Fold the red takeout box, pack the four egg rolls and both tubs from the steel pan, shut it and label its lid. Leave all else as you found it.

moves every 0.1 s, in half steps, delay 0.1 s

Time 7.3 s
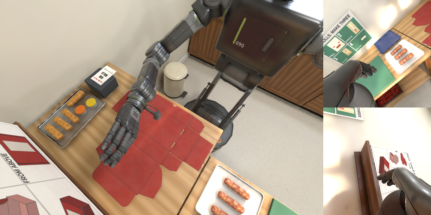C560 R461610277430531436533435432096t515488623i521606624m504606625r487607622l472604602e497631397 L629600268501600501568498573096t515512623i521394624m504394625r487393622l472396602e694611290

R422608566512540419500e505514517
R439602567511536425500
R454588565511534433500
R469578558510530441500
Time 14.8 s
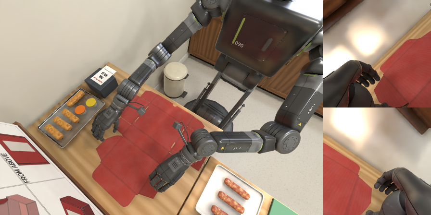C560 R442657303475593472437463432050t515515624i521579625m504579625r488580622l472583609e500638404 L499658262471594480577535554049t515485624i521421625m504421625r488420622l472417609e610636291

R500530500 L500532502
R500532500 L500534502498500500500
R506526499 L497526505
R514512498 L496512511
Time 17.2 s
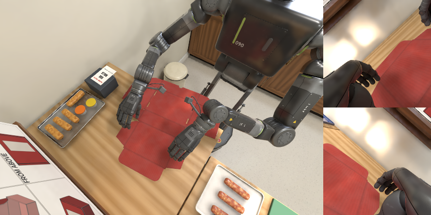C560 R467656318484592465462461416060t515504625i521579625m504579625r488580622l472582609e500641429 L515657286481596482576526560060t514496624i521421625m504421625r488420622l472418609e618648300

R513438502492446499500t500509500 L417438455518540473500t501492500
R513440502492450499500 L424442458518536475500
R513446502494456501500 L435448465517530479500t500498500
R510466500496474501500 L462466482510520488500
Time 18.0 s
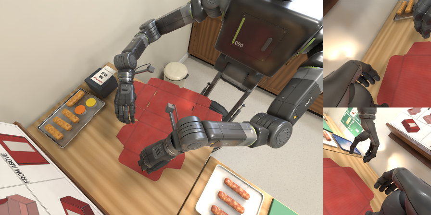C560 R471641318501590456502456410051t515514625i521579625m504579625r488580622l472582609e489624433 L495642276502600501594498533050t515486624i521421625m504421625r488420622l472418609e591619292

hold
L502500500
L502500500
hold
hold
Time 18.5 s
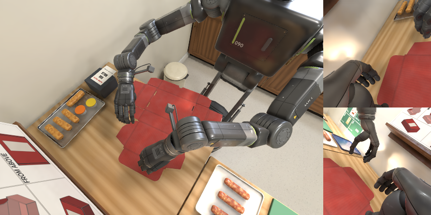C560 R470641318502590456502456410051t515514625i521579625m504579625r488580622l472582609e489625433 L495643276502600501594498533050t515486624i521421625m504421625r488420622l472418609e591619292

hold
B497502497
B491508488
B482517476
B474525464
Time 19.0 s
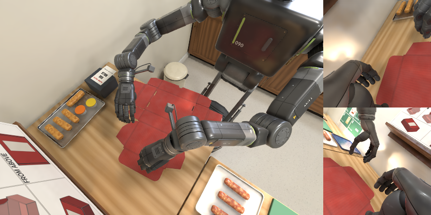C560 R471642320501590456500456410051t515514625i521579625m504579625r488580622l472582609e491625435 L494643278502600501595498532050t515486624i521421625m504421625r488420622l472418609e592619293

B466532454
B460538445
B456543440
B454546436
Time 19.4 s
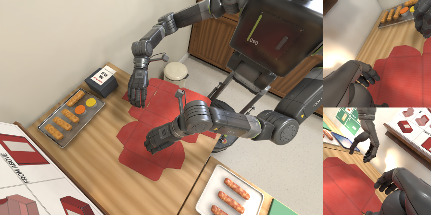C560 R483641339495590456489456411051t515514625i521579625m504579625r488580622l472582609e517624451 L501643294502600500598498519050t515486624i521421625m504421625r488420622l472418609e599620296

B454546435
B456544437
B458542440
B462537447
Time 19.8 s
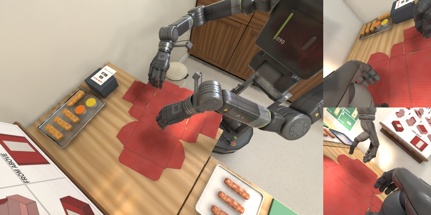C560 R506641365486590458470456415051t515514625i521579625m504579625r488580622l472582609e568625468 L515643318502600500600498497050t515486624i521421625m504421625r488420622l472418609e611619299

B467531455
B475524466
B483516477
B492507489
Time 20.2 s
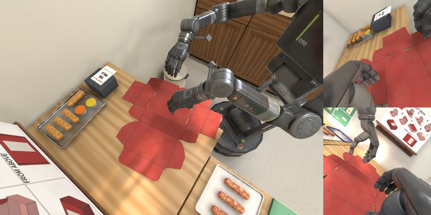C560 R522641378481590460460456420051t515514625i521579625m504579625r488580622l472582609e590625472 L524642329501600500599499486050t515486624i521421625m504421625r488420622l472418609e616619300

hold
hold
hold
hold
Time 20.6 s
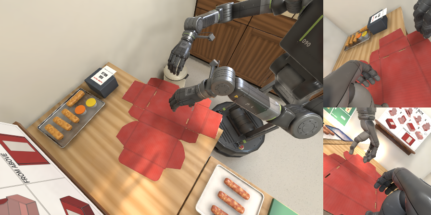C560 R523642380481590461458456420051t515514625i521579625m504579625r488580622l472582609e594625472 L524643332502600500599498484050t515486624i521421625m504421625r488420622l472418609e617619300

hold
hold
hold
hold
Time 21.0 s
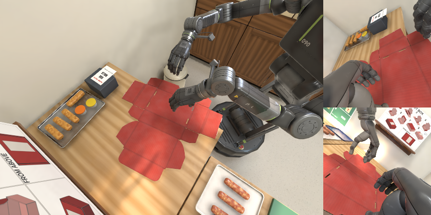C560 R523641380480590461459456420051t515514625i521579625m504579625r488580622l472582609e594625472 L525643331502600500599498484050t515486624i521421625m504421625r488420622l472418609e617619300

hold
hold
R509514507478498512500 L502522502t500496500i500504500m500505500r500505500l500504500
R513532516455498524500e570576508 L502546502t500490500i500505500l500510500
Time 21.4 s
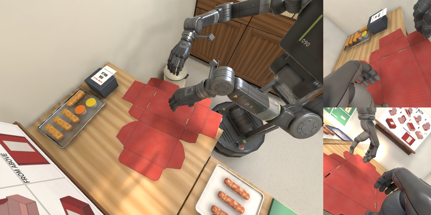C560 R523641380481590461459456420051t515514625i521579625m504579625r488580622l472582609e594625472 L525643331502600500599498484050t515486624i521421625m504421625r488420622l472418609e617619300

R510560523452500527500e591616474 L501560504t500494500i500505500m500505500r500505500l500505500
R503578518457500524500 L498556502t500496500i500505500m500505500r500505500l500505500
R501590506472500515500 L500560502t500497500i500505500m500505500r500505500l500503500
R499584496487502506500 L500556500t500494499i500503500m500501500r500504500l500503500
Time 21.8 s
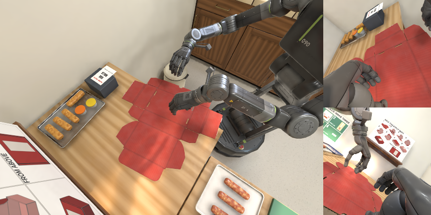C560 R524652382468569435470428438051t515514625i521579625m504579625r488580622l472582609e610644468 L525654332502600500599498484037t515479625i521427625m504427625r488426622l472425609e619624301

R501552494 L502536500t500499500m500502500
R504520497 L502512500t500496499i500502499
Lt501489498i500507499m500505499
Lt500499500i500501500m500501500
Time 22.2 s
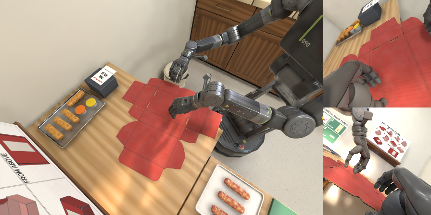C560 R524663382466564431471423443051t515514625i521579625m504579625r488580622l472582609e615652460 L524662332502600500599498484030t515475624i521430625m504430625r488430622l472428609e620627303

Lt500503501
L502498498
hold
R502498498 L502496498
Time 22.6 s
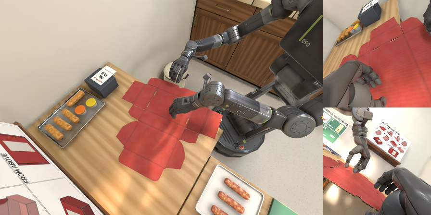C560 R524663382466564432471424442051t515514625i521579625m504579625r488580622l472582609e615652460 L524662333502600500599498484028t515474624i521432625m504431625r488430622l472428609e620627303

hold
hold
hold
R499512496492500503500 L504506497
R494526491487500506500 L504516499
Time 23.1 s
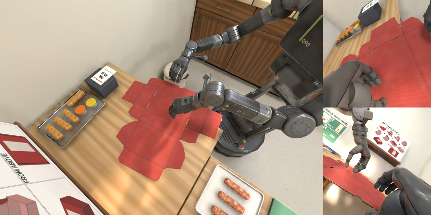C560 R524664382465563431472422444051t515514625i521579625m504579625r488580622l472582609e616653458 L524663332502600500599498484029t515475625i521431625m504431625r488430622l472428609e621627303

R491526481489500506500 L502522500
R487510472495500505500 L498520500
R486502466498500502500 L500518498
R486496468 L502516500
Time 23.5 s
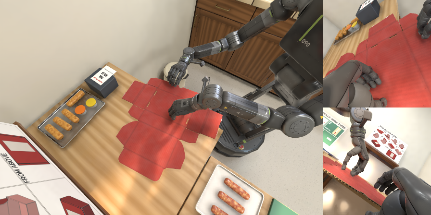C560 R521668377463558427474418448051t515514625i521579625m504579625r488580622l472582609e615655451 L524666332502600500599498484030t515476625i521431625m504431625r488430622l472428609e621628303

R490480479 L504518497
R496464490
R497456494504500497500e489484528 L504518497
R494458491508500497500
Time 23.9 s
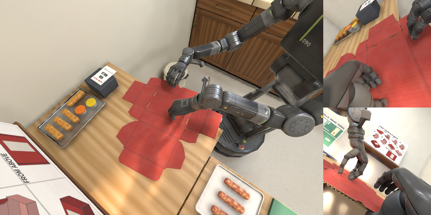C560 R520663374463558427474419448051t515513625i521579625m504579625r488580622l472582609e612654448 L524666333502600500599498484030t515476624i521431625m504431625r488430622l472428609e621628304

R491456483513500494500t500502500 Li500499500
R490456475519500491500t500504500
R487460470523500490500t500507499
R484464466523500490500t501509499
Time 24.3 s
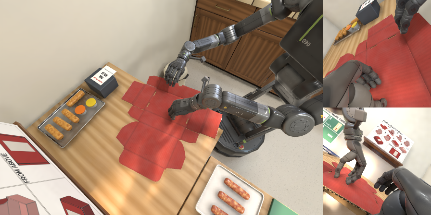C560 R518656370467568434470426439056t514508625i521579625m504579625r488580622l472582609e606648455 L523666333502600500599498484030t515476624i521431625m504431625r488430622l472428609e621627304

R483470462522500488500t501511499 Li500499501
R483476458520500488500t502512500 Lm500499500
R482482456521500490500t503513500
R484488454519500491500t504514500 Li501500500
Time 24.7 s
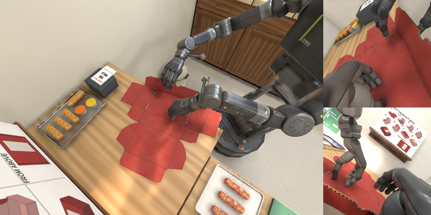C560 R514651363473580446465439429055t513509624i521579625m504579625r488580622l472582609e594637456 L523666333501600500599499484029t515475624i521431626m504431625r488430622l472428609e621627304

R482498456519502491500t504513499
R482506456519502491500t504512499
R484514456522500488500t504511499 Lm500501500
R485520458526500485500t504510499
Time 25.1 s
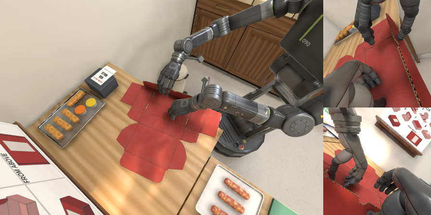C560 R510652356478588458460453421049t514515624i521579625m504579625r488580622l472582609e586630448 L523666332501600500599499484029t515475624i521430625m504430625r488430622l472428609e621628304

R485526460528500485500
R488528466528500485500t504507500 Lt502502501
R494520479519500491500
Rt503505500
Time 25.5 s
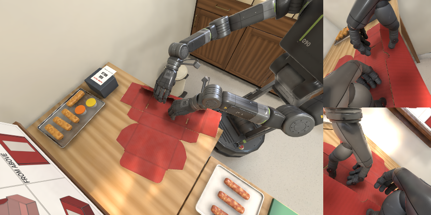C560 R507656350488596476457473414047t515517624i521579625m504579625r488580622l472582609e579623435 L523666332501600500599499484029t515475624i521430625m504431625r488430622l472428609e621628304

Rt503506500 Li500501500
Rt503505500
Rt502504500 Lt502503501
Rt502503500
Lt502504501
hold
Rt502502500 Li499501500
hold
Rt501502499
Rt501501499 Lt502505501i500501500
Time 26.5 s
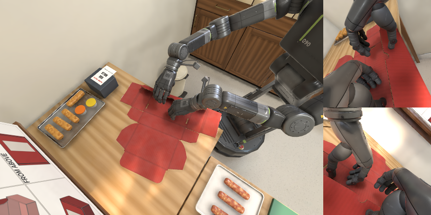C560 R506656349488597478457474414048t516516625i521579625m504579625r488580622l472582609e578622433 L523666333501600500599499484028t514475624i521431626m504431625r488430622l472428609e621627304

hold
Rt501501500 Lt503505500
hold
hold
R506508497
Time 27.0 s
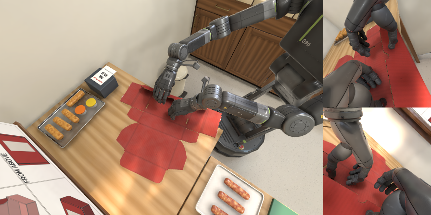C560 R506656349488597477457474414049t516515624i521579625m504579625r488580622l472582609e578622433 L523666333501600500599499484029t515476624i521431625m504431625r488430622l472428609e621628304

Rt501501501 Lt503504501
hold
Rt501501501
Lt503504502
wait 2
Rt501501500 Li500500499
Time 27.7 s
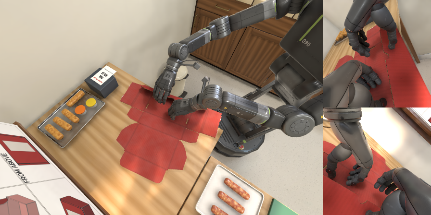C560 R506656349488597477457474414050t515515625i521579625m504579625r488580622l472582609e578622433 L523666332501600500599499484029t515475624i521431626m504431625r488430622l472428609e621628304

hold
Li500499500
Lt503506501
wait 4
Lt503506501
Rt501500500 Lt502507501
hold
R506506501
R513492516490500504500
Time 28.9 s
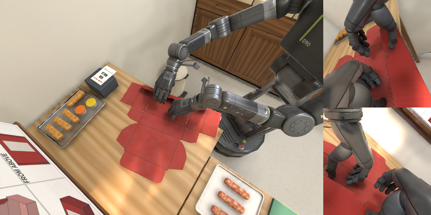C560 R506656349488597477457474414050t515514624i521579625m504579625r488580622l472582609e578622433 L523666332501600500599499484029t515475624i521431625m504431625r488430622l472428609e620627304

R522480533483500507500e518522566
R528482546492500503500e514510567
R529494548509498494500
R526510542522498486500t501501499
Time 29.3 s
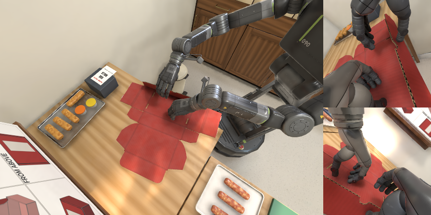C560 R510652356485595473457469415050t515514625i521579625m504579625r488580622l472582609e581624443 L523666332501600500599499484029t515475624i521431625m504431625r488430622l472428609e620628304

R523522539529500483500
R520520533532500484500t499500500 Lt502507501
R515514528532500484500
R509504517521500490500
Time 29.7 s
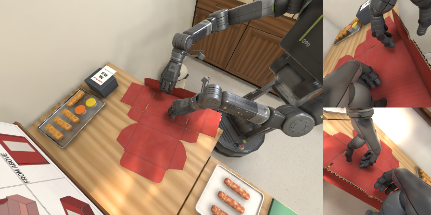C560 R515657365496600493455492411050t516515624i521579625m504579625r488580622l472582609e579620446 L523666332501600500599499484029t515475624i521431625m504431625r488430622l472428609e621627304

hold
hold
hold
R505498495t500505500i500495500m500495500r500495500l500495500 L508492499
R511498492 L508464499
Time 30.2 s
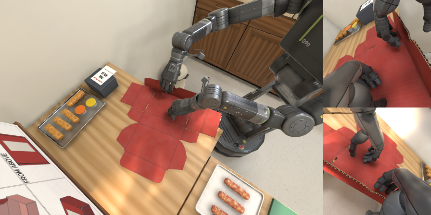C560 R516657366499600499455499411050t515515624i521579625m504579625r488580622l472582609e578618445 L523666332502600500599498484030t515476624i521431625m504431625r488430622l472428609e621627304

R515498491498498500500t500505500i500495500m500495500r500495500l500495500 L513430494t500501500
R515498493t500504500i500495500m500495500r500495500l500495500 L526410487t499496499
R515498493t500504500i500495500m500495500r500495500l500495500 L542404474500500502500t498494499
R515498493498498502500t500504500i500495500m500495500r500495500l500495500 L554406458500500502500
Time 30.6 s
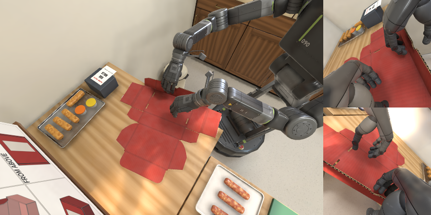C560 R517657365499600498456498410039t515520624i521573625m504573625r488574622l472576609e579619446 L526655331502600500599498484034t516480625i521430625m504431625r488430622l472428609e621626300

R515498493t500504500i500495500m500495500r500495500l500495500 L568432433501500508500e542508426
R513498492498498500500t500504500i500495500m500495500r500495500l500495500 L575464416502498514500
R512498490t500505500i500495500m500495500r500495500l500495500 L579496403503498520500
R514498489500498500500t500505500i500495500m500495500r500495500l500495500 L576516398504498522500
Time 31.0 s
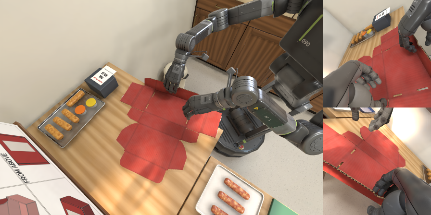C560 R520657364498600497457496410028t515524625i521567625m504567625r488567622l472569609e579619447 L538641319495600500599505485030t515476624i521430625m504431625r488430622l472428609e629628286

R513498492500498500500t500505500i500495500m500495500r500495500l500495500 L573528396504498524500
R513500494498498500500t500505500i500495500m500495500r500495500l501494500 L572532400504496524500
R513500494498498500500t500505500i500495500m500495500r500495500l501494500 L568532403504496524500
R511498496t500505500i500495500m500495500r500495500l500495500 L568530403502498524500
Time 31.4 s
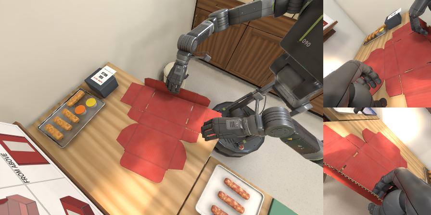C560 R522657362498600496458496409016t515530625i521561626m504561625r488561622l472563609e580620446 L553646298478597503597522487030t515476624i521430625m504431625r488430622l472428609e654638271

R511498494498498502500t500505500i500494500m500495500r500495500l500495500 L570528401502498524500
R511500494t500505500i500494500m500495500r500494500l500495500 L568528403502498522500
Rt500505500i500494500m500494500r500494500l500495500 L542516440502498514500
Rt500505500 L516506477
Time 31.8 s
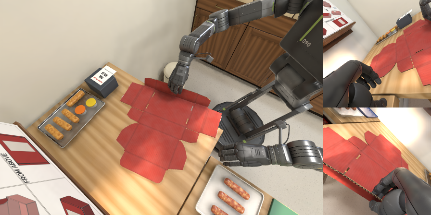C560 R524657360497600495459495409004t515536625i521554626m504555626r488555622l472556609e580621447 L566652277461592504591539489030t515476624i521430625m504431625r488430622l472428609e682638262

R500500502t500507498i500495498m500499499r500494500l500495500
Rt502520492i499490495m500497497
Rt503530485i499485493m500494496r501495498
Rt504532483i498484492m500493496r501493497
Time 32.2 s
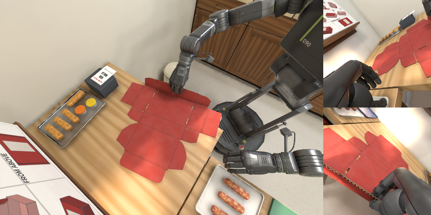C560 R525657360497600495459495409000t515537625i521551626m504552625r487550623l472551610e580621447 L568653274459591504591541490030t515476624i521430625m504431625r488430622l472428609e685637261

Rt504532484i497483492m501492496l500499500 L503498504
Rm501493497r501494497 L501498508
Rm501494497r502494497
hold
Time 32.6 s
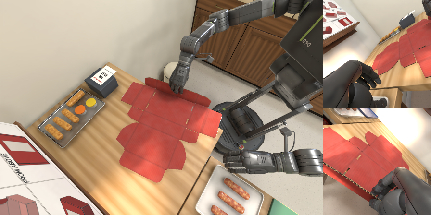C560 R525657360497600495460494409000t516538624i523551625m504551624r487550623l472549609e580621447 L568653274459591504591541490030t515476624i521430625m504431625r488430622l472428609e685637261

hold
hold
L502498502t508496501i500493501m500498501
Lt533481496i501477500m499482504r499492502l500498500
Lt549461482i504451490m500459502r498477502l497490500
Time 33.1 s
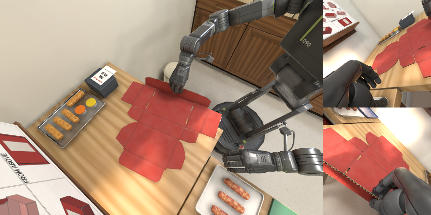C560 R525657360497600495460495409000t516538624i522551625m504551624r488550622l472549609e580621447 L568653275459591504591541490031t519474625i521427626m504430626r488430622l472428609e685638261

Lt544445465i505442478m500430485r496447492l492473494
Lt514440456i505451473m501436474r496438478l490459483
Lt490454465i502476483l492464481
Lt486476481i501489490l496479486
